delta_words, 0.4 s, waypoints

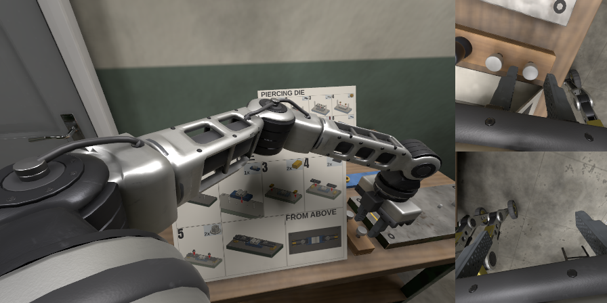R 493 151 -286, 0 100 0, 62 0 -79, 110. L 349 438 297, 0 100 0, 19 0 -98, 35. Base. Head 52 36. Camera 520, 0 58 81, 100 0 0

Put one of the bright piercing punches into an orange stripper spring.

R right 0 L down 17 away 1 tipaway 0 B500500500 E495499
